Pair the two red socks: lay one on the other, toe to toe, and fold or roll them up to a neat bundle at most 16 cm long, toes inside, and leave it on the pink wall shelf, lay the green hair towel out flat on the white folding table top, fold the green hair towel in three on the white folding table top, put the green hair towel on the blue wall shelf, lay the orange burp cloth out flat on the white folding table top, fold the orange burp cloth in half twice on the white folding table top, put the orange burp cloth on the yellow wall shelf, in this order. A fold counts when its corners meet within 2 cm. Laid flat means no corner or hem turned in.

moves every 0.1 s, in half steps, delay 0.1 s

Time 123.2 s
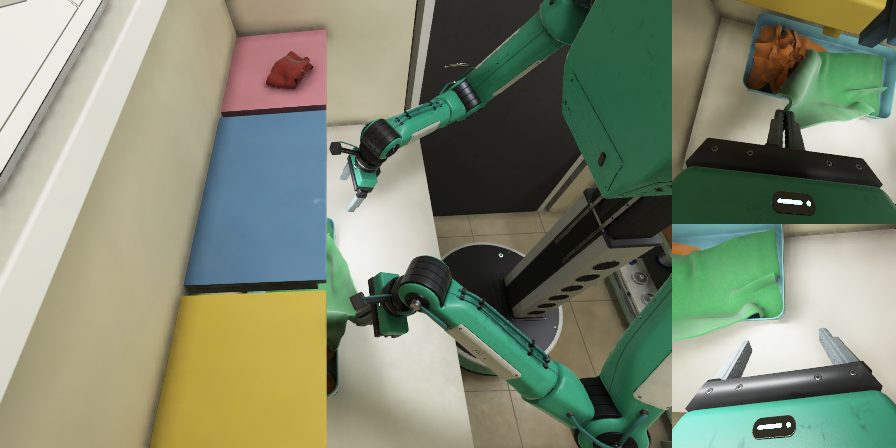C560 R492707393458590493484500599100e581685457 L499688300450587497493500600004e598676254

Le512546573
Le509542578
Le508536574
hold
hold
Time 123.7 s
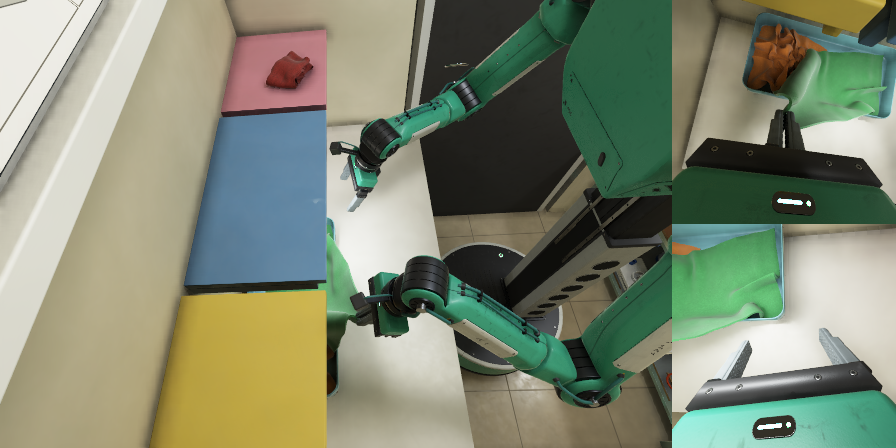C560 R492707393458590493484500599100e581685457 L499688300450587497493500600004e602687273

hold
hold
hold
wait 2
L501500485498498500500
L499502469496494499500
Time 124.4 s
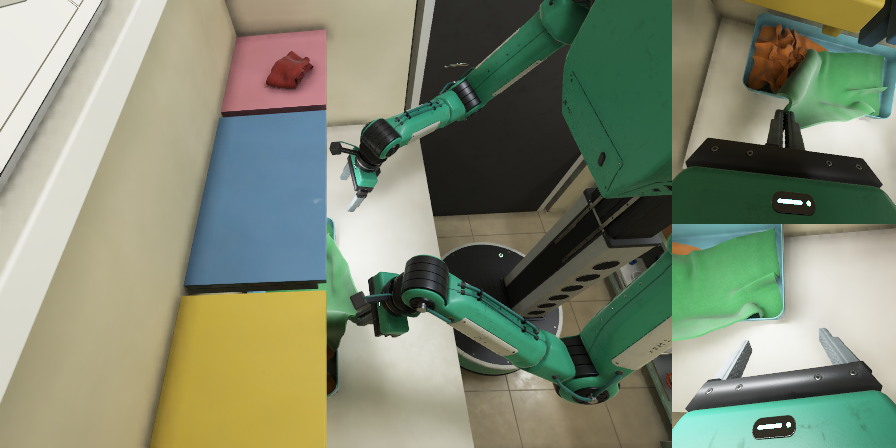C560 R492707393458590493484500599100e581685457 L499688300450587496493500600004e602688274

L500502463496492499500
L498500464496492501500
L498500466496494501500
L498500466494494499500
L498500466494494499500
